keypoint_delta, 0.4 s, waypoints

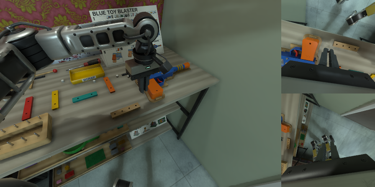R 322 95 138, 0 100 0, 89 0 -46, 15. L 10 296 325, 0 100 0, -88 0 -47, 8. Base. Head 12 45. Camera 383, 0 71 71, 100 0 0

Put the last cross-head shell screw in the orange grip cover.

L522500513511500495492500504 B500500500
